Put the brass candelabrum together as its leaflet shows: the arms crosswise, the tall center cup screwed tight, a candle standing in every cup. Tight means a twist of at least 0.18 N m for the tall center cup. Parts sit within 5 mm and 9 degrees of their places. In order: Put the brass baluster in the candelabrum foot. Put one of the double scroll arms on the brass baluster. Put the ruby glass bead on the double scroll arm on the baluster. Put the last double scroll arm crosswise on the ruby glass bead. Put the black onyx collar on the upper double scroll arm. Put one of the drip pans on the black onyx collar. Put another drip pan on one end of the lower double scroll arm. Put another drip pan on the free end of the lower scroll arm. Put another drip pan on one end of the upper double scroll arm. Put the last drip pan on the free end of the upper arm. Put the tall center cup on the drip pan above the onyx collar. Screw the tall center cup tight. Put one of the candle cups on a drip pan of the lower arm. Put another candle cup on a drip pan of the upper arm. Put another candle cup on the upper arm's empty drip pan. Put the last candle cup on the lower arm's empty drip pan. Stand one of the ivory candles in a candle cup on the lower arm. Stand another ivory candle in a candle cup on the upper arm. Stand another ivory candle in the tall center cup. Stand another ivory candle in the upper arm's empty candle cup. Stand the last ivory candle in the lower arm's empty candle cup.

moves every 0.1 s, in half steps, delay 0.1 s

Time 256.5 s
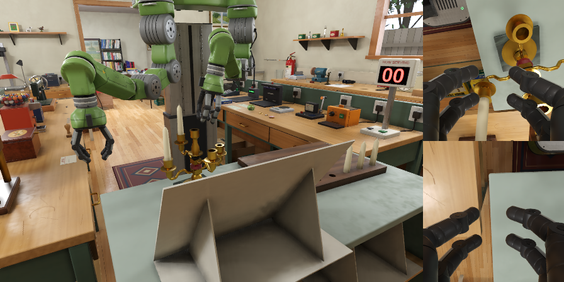C520 R412573430500600501589499546029t518477647i518522647m482522647r482478647e437533500 L498557471477597492531500405033t519524646i518475646m482475647r482525646e528523547

L615518494498492499500
L614518496499492497500
L614516493501492498500
L612516492501492498500
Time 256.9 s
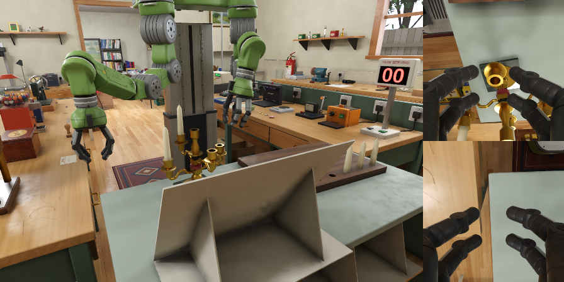C520 R412573430500600501589500546029t518477647i518522647m482522647r482478647e437533500 L522560469478597491537500407033t519524646i518475646m482475647r482525646e535525549

L608516491498492499500
L608516491498492499500
L610512491498492499500
L614514493501492498500
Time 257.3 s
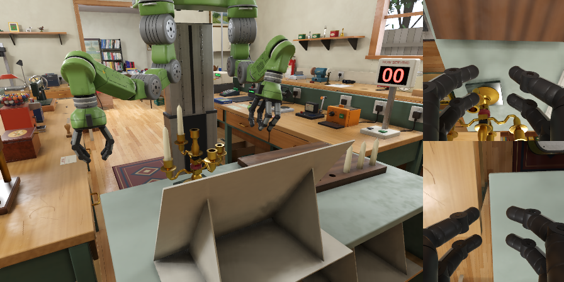C520 R412573430500600501589500546029t518477647i518522647m482522647r482478647e437533500 L546563467478597490542500409033t519524646i518475646m482475647r482525646e542525546

L615518494501492498500
L617520492498492499500
L615520491498492499500
L614518493499492497500
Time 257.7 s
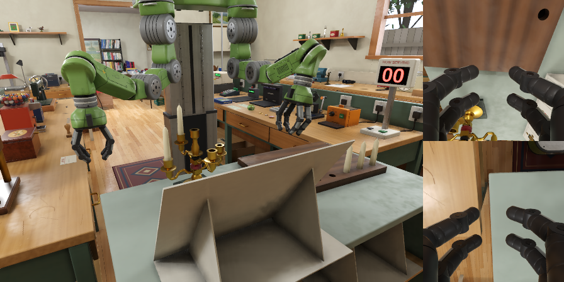C520 R412573430500600501589500546029t518477647i518522647m482522647r482478647e437533500 L570567465478597489547501412033t519524646i518475646m482475647r482525646e551525540

L614518493499492497500
L614518493497492498500
L615518494497492498500
L613518495499492497500
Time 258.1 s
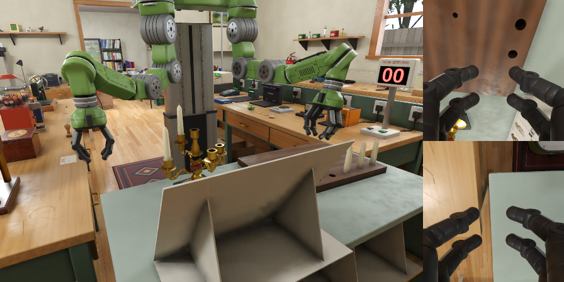C520 R412573430500600501589500546029t518477647i518522647m482522647r482478647e437533500 L595570463478597488552501414033t519524646i518475646m482475647r482525646e563524534

L604516493499492497500
L582512493498492496500
L559508495
L531504497
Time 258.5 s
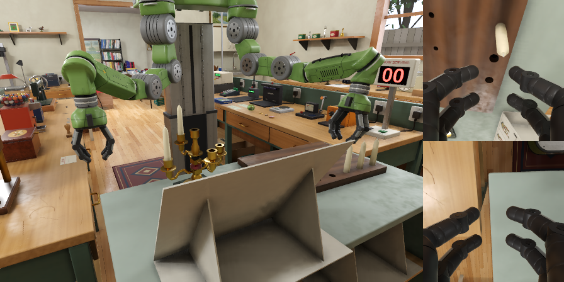C520 R413573430500600501589500546029t518477647i518522647m482522647r482478647e437533500 L615573461479597487556501417033t519524646i518475646m482475647r482525646e576520528

L508500498498498499500
L497500501
hold
hold
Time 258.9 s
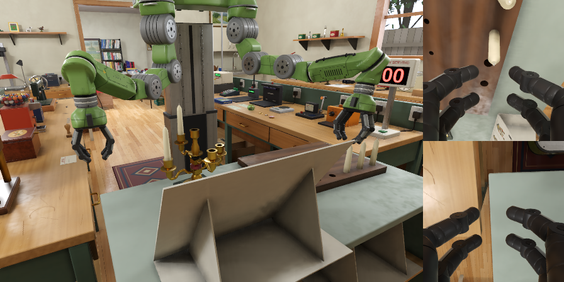C520 R412573430500600501589500546029t518477647i518522647m482522647r482478647e437533500 L617573461479597486557500418033t519524646i518475646m482475647r482525646e579519527

hold
L500502500
L498502499
hold
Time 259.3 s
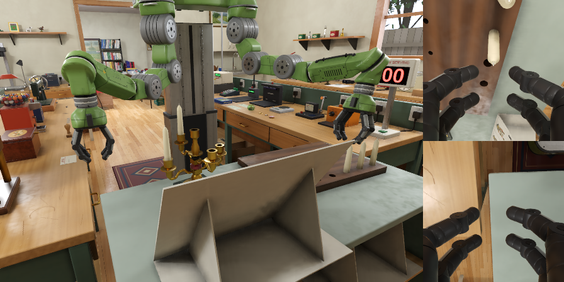C520 R412573430500600501589500546029t518477647i518522647m482522647r482478647e437533500 L617574460480597486557500418033t519524646i518475646m482475647r482525646e579519527

hold
hold
L501522503e500496500
L502544504
L501560506
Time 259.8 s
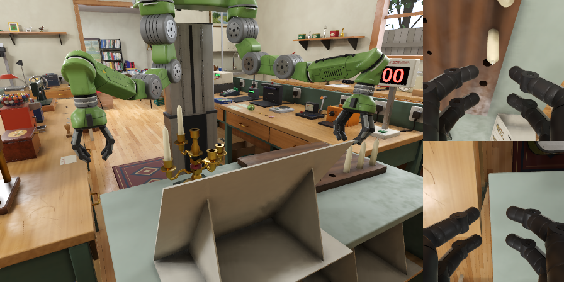C520 R412573430500600501589500546029t518477647i518522647m482522647r482478647e437533500 L617575460480597486557500418033t519524646i518475646m482475647r482525646e578519527

L501564506
L499566504
L501562503
L499554502
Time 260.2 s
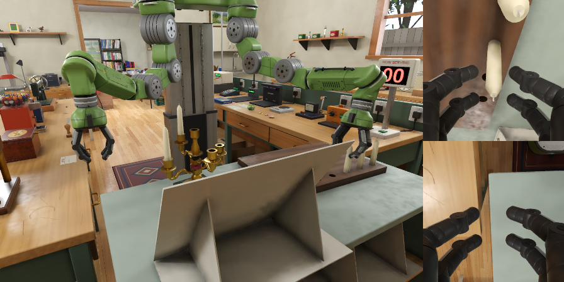C520 R412573430500600501589500546029t518477647i518522647m482522647r482478647e437533500 L617588461479597487557501418033t519524646i518475646m482475647r482525646e579523527

L499544502
L498526503
hold
L501502503
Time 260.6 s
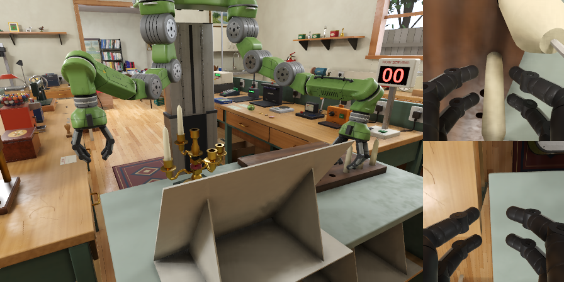C520 R412573430500600501589500546029t518477647i518522647m482522647r482478647e437533500 L617597461479597486557501418033t519524646i518475646m482475647r482525646e579526527

Lt500498500i500502500m500503500r500498500
Lt500493500i500508500m500509500r500492500
Lt500489500i500512500m500512500r500488500
Lt500489500i500512500m500511500r500488500
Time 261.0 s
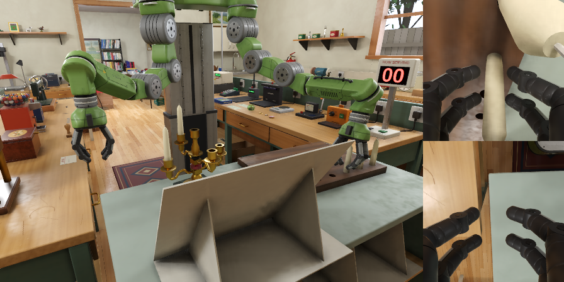C520 R412573430500600501589500546029t518477647i518522647m482522647r482478647e437533500 L617597461480597486557500418025t519520646i518479647m482480647r482521647e579526527

Lt500498499i500505498m500505498r500495498
Lt500495497i500509496m500508496r500493496
Lt500491495i500514493m500512494r500489494
Li500512495r500490496
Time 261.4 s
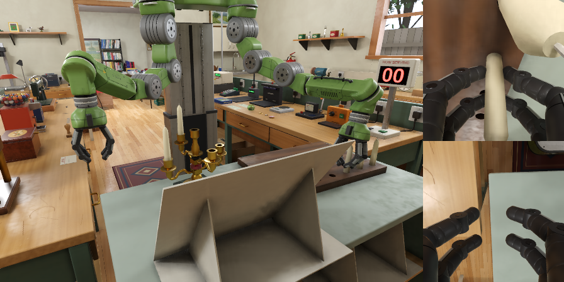C520 R412573430500600501589500546029t518477647i518522647m482522647r482478647e437533500 L617597461480597486557500418014t519516646i518485646m482490644r482510644e579526527

Li500513495
Lt500491497
L499498502
L499480502
L499462502
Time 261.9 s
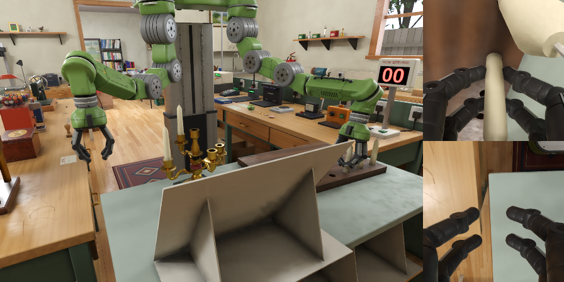C520 R412573430500600501589500546029t518477647i518522647m482522647r482478647e437533500 L617597461480597486557500418013t519515646i518486646m482494643r482507643e579526527

L499454502
L499460502
L499476502
L499494502
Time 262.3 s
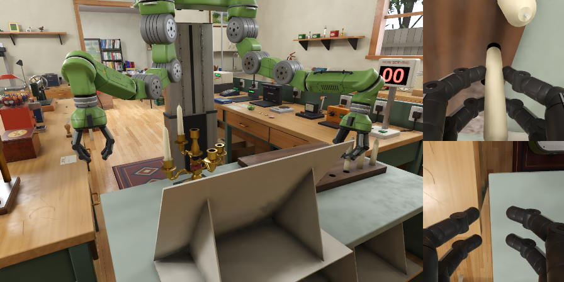C520 R412573430500600501589500546029t518477647i518522647m482522647r482478647e437533500 L617589460480597486557500418013t519515646i518486646m482494643r482507643e578524527

hold
hold
L478492500e486492503
L452480496
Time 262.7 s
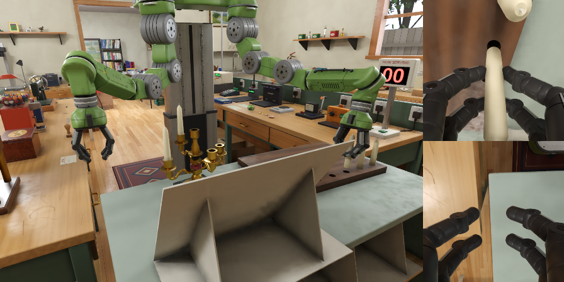C520 R412573430500600501589500546029t518477647i518522647m482522647r482478647e437533500 L617588460480597486557500418013t519515646i518486646m482494643r482507643e578524527

L425470493
L406468492
L397462491
L396460489
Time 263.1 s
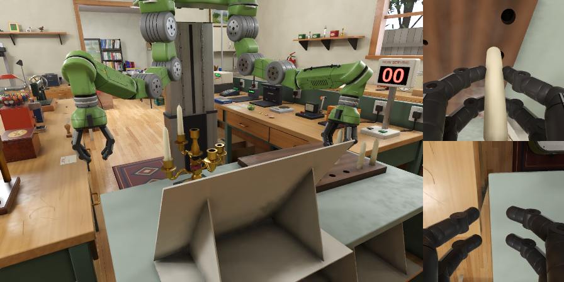C520 R412573430500600501589500546029t518477647i518522647m482522647r482478647e437532500 L603582459480597486557499418013t519515646i518486646m482494643r482507643e569525530

L397458491
L399460489
L399460489
L398460486
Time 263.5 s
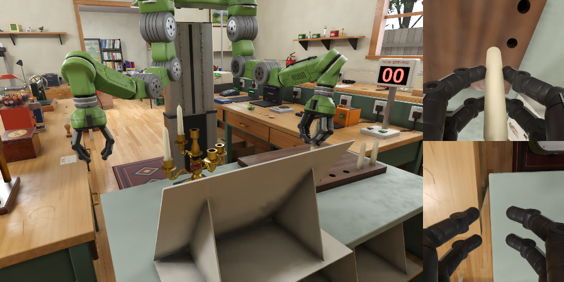C520 R412573430500600501589500546029t518477647i518522647m482522647r482478647e437532500 L581573456481597486557499418013t519515646i518486646m482494643r482507643e558525533

L397458488501498503500
L396458489
L397460491
L399462489
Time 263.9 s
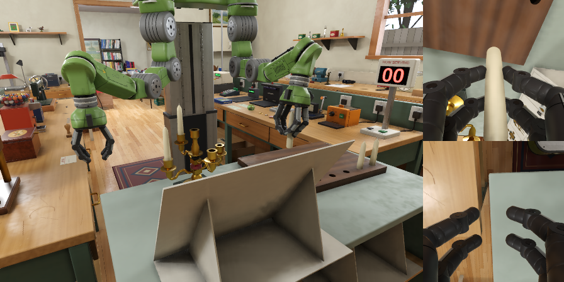C520 R412573430500600501589500546029t518477647i518522647m482522647r482478647e437532500 L559564453480597486558499418013t519515646i518486646m482494643r482507643e548522534

L400462490
L400462490500500500500
L400460490
L399460489
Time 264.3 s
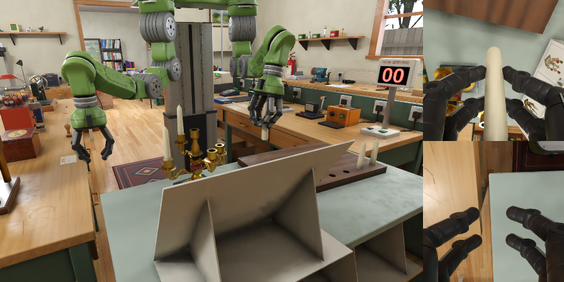C520 R412573430500600501589500546029t518477647i518522647m482522647r482478647e437532500 L538556451481597486558499419013t519515646i518486646m482494643r482507643e540518534

L399460489
L399458489
L399460489
L399460489
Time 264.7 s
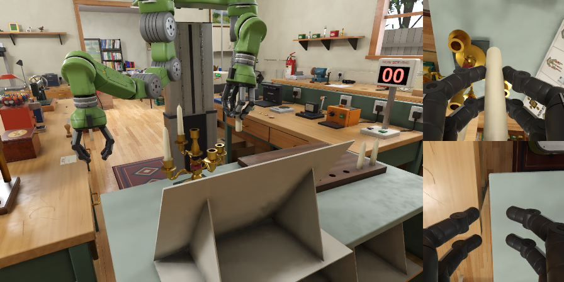C520 R412573430500600501589500546029t518477647i518522647m482522647r482478647e437532500 L516547448481597486558499419013t519515646i518486646m482494643r482507643e532512530

L399460489
L399462489499498502500
L409476491t500490496i500512496
L427494494
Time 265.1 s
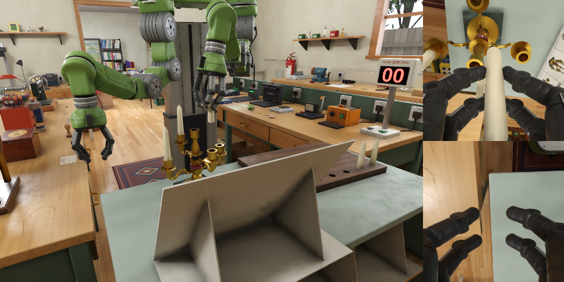C520 R412573430500600501589500546029t518477647i518522647m482522647r482478647e437532500 L494538445481597486558500419013t519515646i518486646m482494643r482507643e523505525

L455516498
L482530502
L498524503
hold
